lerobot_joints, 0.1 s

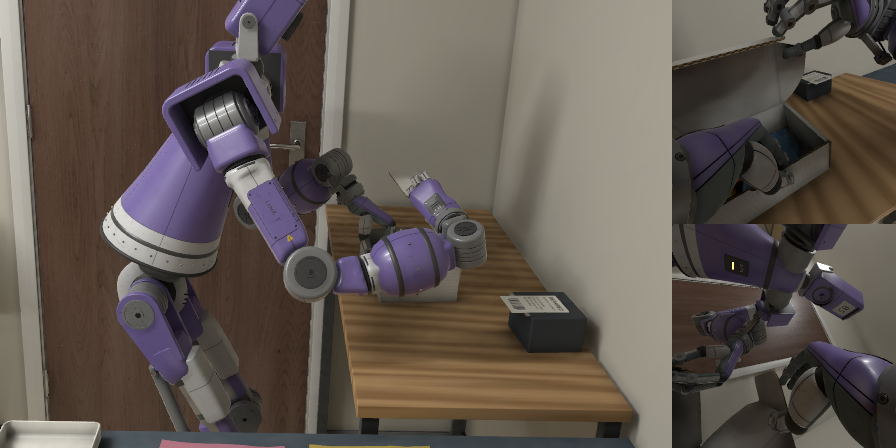R joints 50 25 -15 84 132 -91 -118, 447 -57 223, 17 95 -27, -68 31 67, 40, tips 15 18 124, 21 72 125, 4 75 125, -12 75 121. L joints 21 15 -36 138 2 -89 49, 354 6 68, 0 -34 -94, -100 0 0, 0, tips 16 -39 124, 20 -53 125, 5 -51 125, -13 -49 120. Torso joints 475. Base. Camera 222 -1705 748, 2 94 -33, 100 0 6
{"right_j1.pos": 49.8, "right_j2.pos": 24.8, "right_j3.pos": -15.5, "right_j4.pos": 83.5, "right_j5.pos": 131.9, "right_j6.pos": -91.0, "right_j7.pos": -118.1, "right_grip.pos": 42, "right_thumb_x.pos": 15.2, "right_thumb_y.pos": 18.5, "right_thumb_z.pos": 124.0, "right_index_x.pos": 21.2, "right_index_y.pos": 72.1, "right_index_z.pos": 124.9, "right_middle_x.pos": 4.0, "right_middle_y.pos": 75.1, "right_middle_z.pos": 125.4, "right_ring_x.pos": -12.4, "right_ring_y.pos": 75.4, "right_ring_z.pos": 121.5, "left_j1.pos": 21.3, "left_j2.pos": 15.5, "left_j3.pos": -35.9, "left_j4.pos": 137.9, "left_j5.pos": 1.8, "left_j6.pos": -89.2, "left_j7.pos": 49.0, "left_grip.pos": 0, "left_thumb_x.pos": 15.6, "left_thumb_y.pos": -39.4, "left_thumb_z.pos": 124.0, "left_index_x.pos": 20.1, "left_index_y.pos": -52.9, "left_index_z.pos": 124.7, "left_middle_x.pos": 5.3, "left_middle_y.pos": -51.0, "left_middle_z.pos": 125.3, "left_ring_x.pos": -12.6, "left_ring_y.pos": -49.2, "left_ring_z.pos": 120.4, "t1.pos": 475.4, "forward.pos": 0.0, "left.pos": 0.0, "turn_left.pos": 0.0}

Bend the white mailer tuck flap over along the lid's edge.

{"right_j1.pos": 49.1, "right_j2.pos": 26.8, "right_j3.pos": -13.6, "right_j4.pos": 82.8, "right_j5.pos": 133.7, "right_j6.pos": -91.2, "right_j7.pos": -115.1, "right_grip.pos": 41, "right_thumb_x.pos": 15.3, "right_thumb_y.pos": 18.3, "right_thumb_z.pos": 124.0, "right_index_x.pos": 21.3, "right_index_y.pos": 70.3, "right_index_z.pos": 124.8, "right_middle_x.pos": 4.1, "right_middle_y.pos": 75.2, "right_middle_z.pos": 125.6, "right_ring_x.pos": -12.4, "right_ring_y.pos": 75.5, "right_ring_z.pos": 121.4, "left_j1.pos": 21.4, "left_j2.pos": 15.5, "left_j3.pos": -35.9, "left_j4.pos": 138.0, "left_j5.pos": 1.8, "left_j6.pos": -89.4, "left_j7.pos": 49.0, "left_grip.pos": 0, "left_thumb_x.pos": 15.5, "left_thumb_y.pos": -59.5, "left_thumb_z.pos": 114.9, "left_index_x.pos": 19.9, "left_index_y.pos": -42.5, "left_index_z.pos": 120.5, "left_middle_x.pos": 5.1, "left_middle_y.pos": -42.9, "left_middle_z.pos": 121.2, "left_ring_x.pos": -12.4, "left_ring_y.pos": -48.0, "left_ring_z.pos": 119.8, "t1.pos": 475.4, "forward.pos": -0.1, "left.pos": 0.1, "turn_left.pos": 0.0}
